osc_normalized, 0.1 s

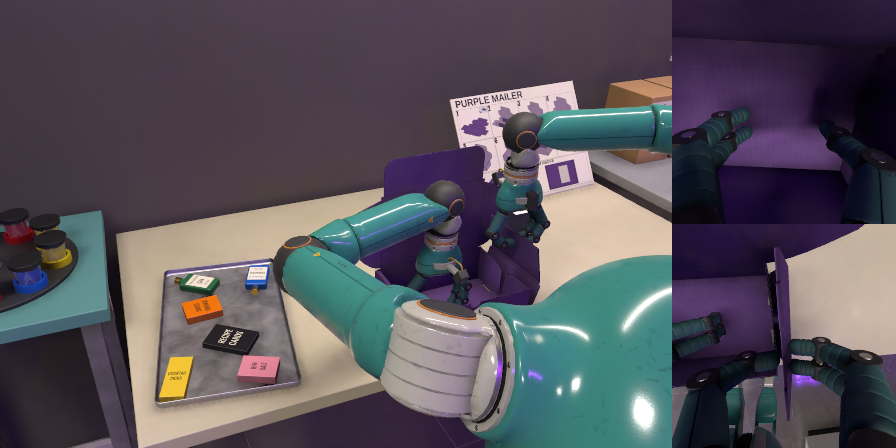R 514 -121 129, 1 -9 -100, 12 -99 9, 7, tips 0 -12 128, 12 12 130, -12 12 130. L 506 41 19, 1 -1 -100, -13 99 -1, 76, tips 0 48 145, 12 -45 146, -12 -44 146. Base. Camera -347 453 713, 85 -21 -48, -25 -97 -1

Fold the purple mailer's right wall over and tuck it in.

[0.006, -0.045, -0.008, 0.070, 0.007, -0.006, 0.73, 0.000, -0.012, 0.005, 0.000, 0.008, 0.001, 0.000, 0.011, 0.001, 0.000, 0.000, 0.000, 0.000, 0.000, 0.000, -0.16, 0.000, 0.007, -0.002, 0.000, -0.007, 0.001, 0.000, -0.008, -0.004, 0.000, 0.000, 0.000]
